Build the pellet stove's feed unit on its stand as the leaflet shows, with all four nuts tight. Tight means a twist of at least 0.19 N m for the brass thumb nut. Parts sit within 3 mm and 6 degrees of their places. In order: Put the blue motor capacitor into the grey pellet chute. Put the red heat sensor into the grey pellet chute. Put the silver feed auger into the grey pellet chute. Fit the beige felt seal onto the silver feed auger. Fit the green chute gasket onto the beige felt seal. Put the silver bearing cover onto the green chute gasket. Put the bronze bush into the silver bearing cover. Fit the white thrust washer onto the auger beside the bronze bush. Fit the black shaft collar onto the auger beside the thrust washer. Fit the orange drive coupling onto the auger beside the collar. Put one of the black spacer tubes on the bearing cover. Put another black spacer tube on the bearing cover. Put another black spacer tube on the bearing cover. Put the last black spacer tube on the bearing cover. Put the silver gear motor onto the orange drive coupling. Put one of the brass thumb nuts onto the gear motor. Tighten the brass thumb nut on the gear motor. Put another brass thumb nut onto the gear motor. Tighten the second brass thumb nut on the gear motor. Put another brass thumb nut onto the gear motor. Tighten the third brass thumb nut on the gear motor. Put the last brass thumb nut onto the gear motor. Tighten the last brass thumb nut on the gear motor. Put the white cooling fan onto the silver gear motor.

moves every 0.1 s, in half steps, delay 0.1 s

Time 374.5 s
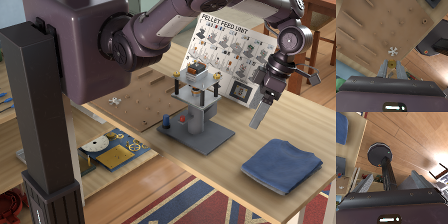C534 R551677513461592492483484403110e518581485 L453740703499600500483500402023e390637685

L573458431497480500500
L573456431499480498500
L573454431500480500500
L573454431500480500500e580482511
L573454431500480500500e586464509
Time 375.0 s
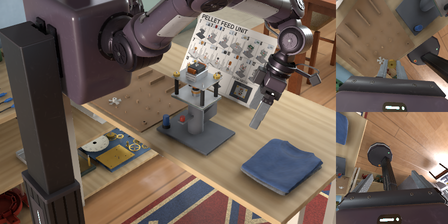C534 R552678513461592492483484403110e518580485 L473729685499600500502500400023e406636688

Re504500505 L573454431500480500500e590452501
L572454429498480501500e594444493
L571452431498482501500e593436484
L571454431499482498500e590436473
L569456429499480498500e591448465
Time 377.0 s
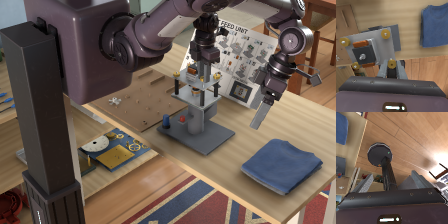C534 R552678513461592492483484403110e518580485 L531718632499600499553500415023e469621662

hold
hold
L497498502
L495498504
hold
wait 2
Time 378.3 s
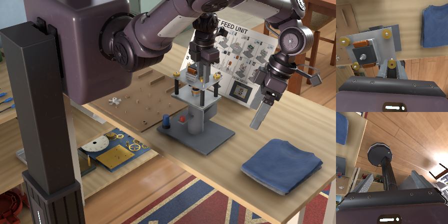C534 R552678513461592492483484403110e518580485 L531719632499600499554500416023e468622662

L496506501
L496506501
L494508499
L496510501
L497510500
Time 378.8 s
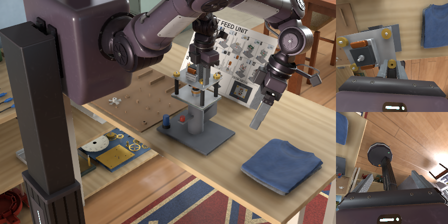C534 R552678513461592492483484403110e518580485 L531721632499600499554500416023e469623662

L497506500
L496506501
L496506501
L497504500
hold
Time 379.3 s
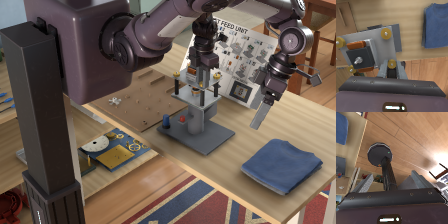C534 R552678513461592492483484403110e518580485 L531723632499600500554500416023e469624662

hold
L497500500502528499500
L497502500500558497500
L497502500500580500500e506480488
L497502500500596500500
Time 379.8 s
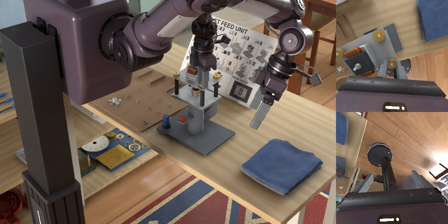C534 R552678513461592492483484403110e518580485 L531723632499600500519500402023e469622661

L497502500500602500500e509472481
L497504500500602500500
L497504500500602500500e509470476
L497504500500602500500
L497506500500604500500e507488485
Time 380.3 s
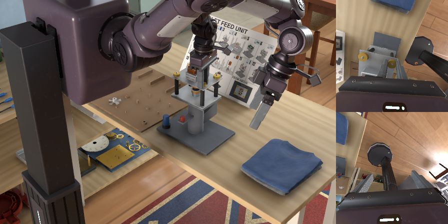C534 R552678513461592492483484403110e518581486 L531724632499600500430500428023e471613656

L497506500500604500500e504500495
L498504501500602500500e504502495
L498504501500602500500e503504498
L498504501499604498500e501506502
L497504500499604498500e503504498
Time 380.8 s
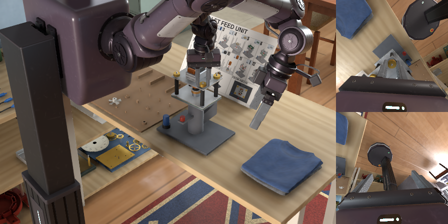C534 R552678513461592492483484403110e518580486 L531724632500600500402500518023e471612655

L497504500500602500500e505506496
L499504498500602500500e504510499
L499504498499602498500
L499504498499604498500e504502495
L499504498500602500500e503510500
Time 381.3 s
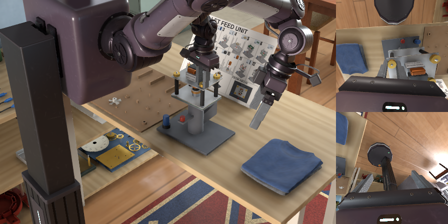C534 R552678513461592492483484403110e518580486 L531724632500600500459500591023e471612654

L499504498500602500500e503510500
L499504498499602498500e503506498
L499504498499604498500e503506498
L499504498500604500500e503506498
L499504498500602500500e505504496
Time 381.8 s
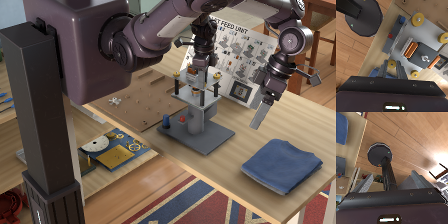C534 R552678513461592492483484403110e518581486 L531724632500600500552500585023e471612655

L499504498500602500500e505504496
L499504498500604500500e503506498
L499504498500604500500e501510502
L499504498498600501515
L497504500498586501509
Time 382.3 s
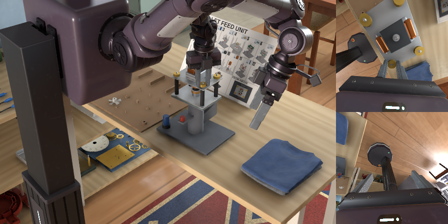C534 R552678513461592492483484403110e518580486 L530724632500600500600500506023e472612654

L497504500499568498500
L497504500499540498500
L497500500500514500500
hold
hold
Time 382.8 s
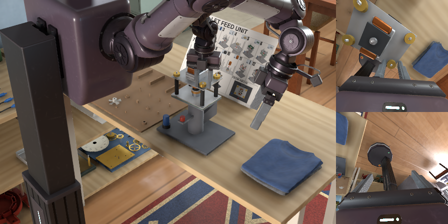C534 R552678513461592492483484403110e518580485 L531724632499600499596500473032e472609652

hold
hold
hold
L498500501500470500500
L497500500500438500500
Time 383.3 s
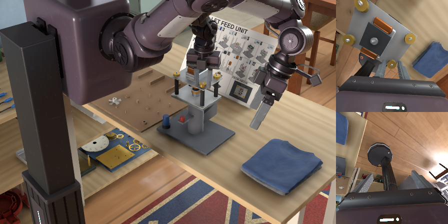C534 R552678513461592492483484403110e518580485 L531724632500600499598500482032e472610653

L496498501500414500500
L496498501500400500500
L496500501500394500500
L496500501500392500500
L497500500502392499500
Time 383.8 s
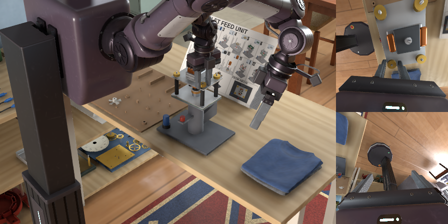C534 R552678513461592492483484403110e518580485 L531724632500600499573501568032e470618659

L497498500502392499500
L497498500500390500500
L496500501500390500500
L496500501500392500500
L497498500500392500500e500512503
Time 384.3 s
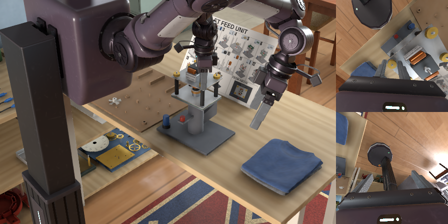C534 R552678513461592492483484403110e518580485 L531724632500600500479500598032e469627662

L497498500500392500500e502500499
L497498500500392500500e505502494
L497500500500390500500e505500494
L497500500500390500500e505504494
L496500501500392500500e505502494
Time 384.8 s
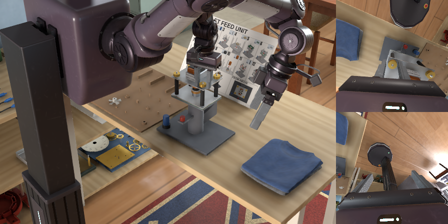C534 R552678513461592492483484403110e518580485 L531724632500600500405500531032e469627662

L496500501500392500500e502502499
L497498500500392500500e502502499
L497498500500390500500e502504499
L497496500500390500500e505504494
L496500501500392500500e504500495
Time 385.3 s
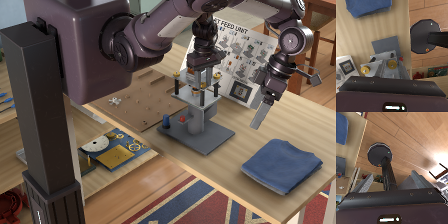C534 R552677513461592492483484403110e518580485 L531724632500600500425500434032e469628663

L496500501500392500500e502504499
L496498501500390500500e504500495
L496498501500390500500e505500494
L497498500500394500500e503506498
L498498501500408500500
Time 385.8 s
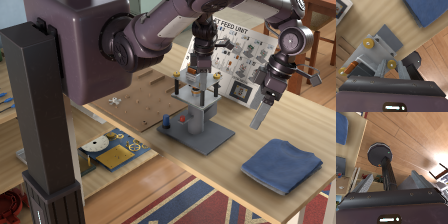C534 R552677513461592492483484403110e518580485 L531724632499600500517500402032e469628663

L496500501500432500478e502510499
L496500501500488500500
L497498500500546500500
L497498500500582500500
L497498500499600498500
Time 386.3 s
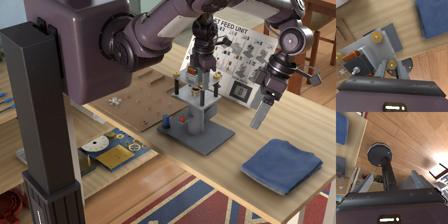C534 R552678513461592492483484403110e518580485 L531725632499600500512500401024e469627662

L497496500499608498500e508466484
L497496500500610500500
L496496501500610500500
L496496501500608500500
L497496502500608500500e509468478
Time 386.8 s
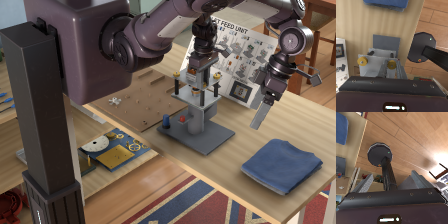C534 R552678513461592492483484403110e518580485 L531725632499600500421500439023e470618659

L497496502500608500500
L497496502502608499500
L498496501502608499500e505484484
L498496501500610500500e502496493
L498496501499610498500e503508500
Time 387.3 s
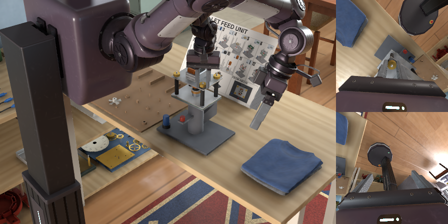C534 R552678513461592492483484403110e518580485 L531725632500600501407500537023e471613655

L498496501499608498500e501506502
L498496501499608498500e503504498
L500496500499610498500e504500495
L500496500499610498500e504498495
L500496500499608498500e502504499
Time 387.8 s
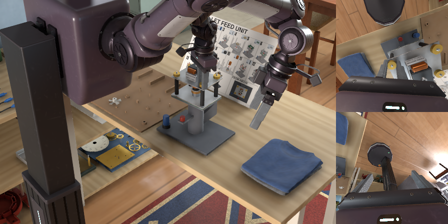C534 R552678513461592492483484403110e518580485 L530725632500600500485500599023e471613655

L500496500499608498500e502504499
L500496500499608498500e502502499
L500496500499610498500e503502498
L500496497499610498500e503504498
L500496497499608498500e502502499
